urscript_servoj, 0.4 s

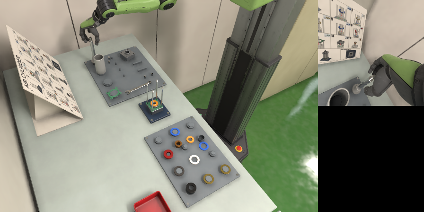R joints 18 33 82 -82 59, 525 -482 139, 0 0 -100, 43 -90 0, 41, tips 15 19 124, 24 75 125, 6 75 126, -10 40 66. Torso joints 882. Base. Camera 931 490 881, -42 -48 -77, -77 63 3
servoj([0.3110, 0.5768, 1.4259, -1.4226, 1.0357])
rq_move(147)
set_thumb([0.015, 0.019, 0.124])
set_index([0.024, 0.075, 0.125])
set_middle([0.006, 0.075, 0.126])
set_ring([-0.010, 0.040, 0.066])
set_torso([0.882])
set_base([0.000, 0.000, 0.0000])

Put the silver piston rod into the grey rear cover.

rq_move(176)
set_thumb([0.015, 0.025, 0.124])
set_index([0.024, 0.071, 0.125])
set_middle([0.006, 0.069, 0.125])
set_ring([-0.010, 0.040, 0.065])
set_base([0.000, 0.000, -0.0005])
